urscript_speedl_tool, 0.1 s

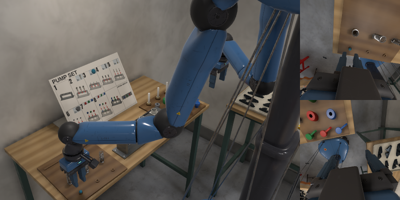R 363 728 1282, 0 100 0, 65 0 76, 94. L -240 829 711, 1 100 0, 66 -1 76, 23. Base. Camera 1710, 1 55 83, 100 -2 0

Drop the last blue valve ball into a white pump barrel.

speedl(in_tool([0.000, 0.000, 0.000, 0.00, 0.00, 0.00]), a=5) # right
rq_move(0) # right
speedl(in_tool([-0.004, 0.001, 0.112, 0.00, 0.00, 0.00]), a=5) # left
rq_move(191) # left
set_base([0.000, 0.000, 0.00])
